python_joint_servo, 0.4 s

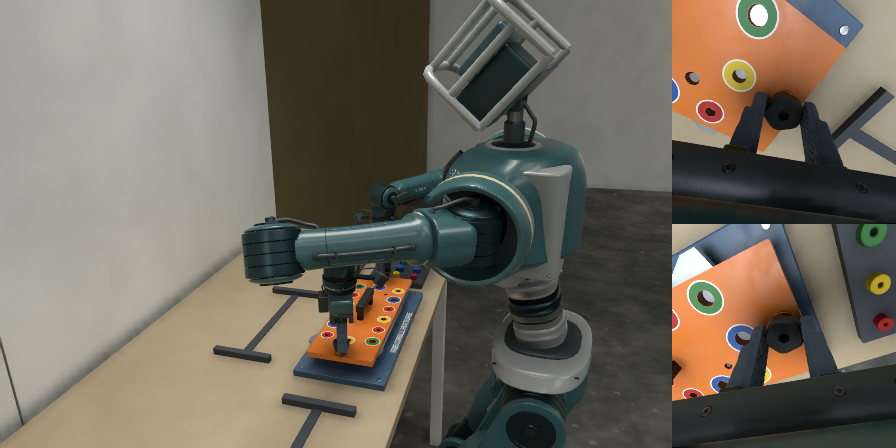R joints 60 55 -75 121 -109 90 67, 369 -211 82, 0 1 -100, -5 -100 -1, 32. L joints 94 44 -116 129 -102 70 -66, 321 150 82, 0 0 -100, -46 89 0, 33. Torso joints 431. Base. Camera -129 1049 699, 42 -84 -34, -90 -44 -4
right.servo_j([1.054, 0.965, -1.308, 2.115, -1.900, 1.569, 1.166])
right.gripper.move(0.032)
left.servo_j([1.643, 0.762, -2.022, 2.251, -1.788, 1.224, -1.151])
left.gripper.move(0.033)
torso.move(0.431)
base.move(0.000, 0.000, 0.000)

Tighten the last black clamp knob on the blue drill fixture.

right.servo_j([1.007, 0.955, -1.249, 2.116, -1.913, 1.602, 2.049])
right.gripper.move(0.019)
left.servo_j([1.706, 0.736, -2.086, 2.248, -1.773, 1.183, -2.030])
left.gripper.move(0.018)
torso.move(0.430)
